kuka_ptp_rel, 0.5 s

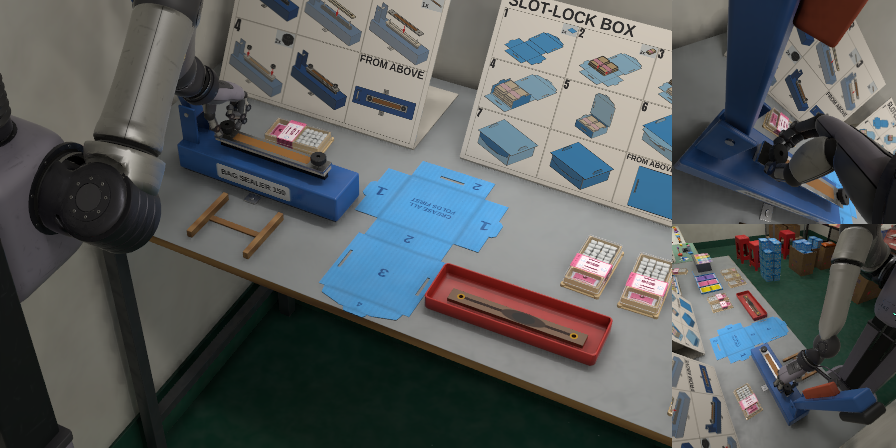R joints 128 -9 26 97 87 35 -63, 542 11 95, 0 0 -100, 96 -26 0, 22, tips 12 21 104, 20 56 105, 4 56 105, -9 35 47. Torso joints 771. Camera -685 -938 1239, 64 39 -67, 49 -87 -3

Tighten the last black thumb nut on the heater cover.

PTP_REL {A1 0.07, A2 0.01, A3 0.04, A4 0.08, A5 -0.01, A6 0.03, A7 0.04}
GRIP(34.6)
SET_thumb({thumb_x 0.4, thumb_y -4.4, thumb_z 0.0})
SET_index({index_x 0.0, index_y 5.5, index_z 0.0})
SET_middle({middle_x 0.5, middle_y 5.6, middle_z 0.0})
SET_ring({ring_x 0.7, ring_y -1.3, ring_z 6.9})
